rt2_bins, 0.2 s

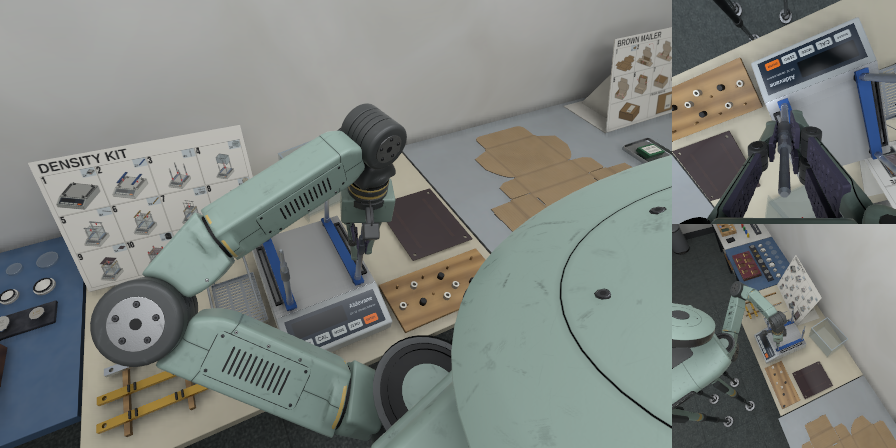R 492 -131 1012, -1 0 -100, 58 81 0, 14. Base. Camera 207 156 1542, 51 -40 -76, -60 -80 1

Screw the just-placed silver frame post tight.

0 129 128 128 127 128 45 238 128 128 128
